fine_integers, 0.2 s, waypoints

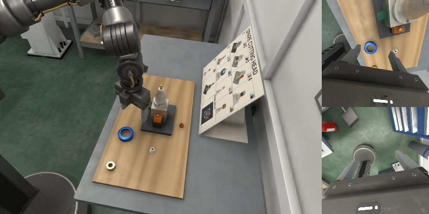R 453 -358 307, 0 0 -100, 0 -100 0, 110. L 505 323 127, 0 0 -100, 96 -27 0, 81. Camera 741 -115 719, -20 63 -75, 94 35 5
45311,-35847,30689,31409,-16,2,11000,50502,32343,12698,25073,18927,74,8149

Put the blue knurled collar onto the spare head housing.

45322,-35825,30698,31410,-14,7,11000,48762,29736,8629,25066,18905,-8,8149
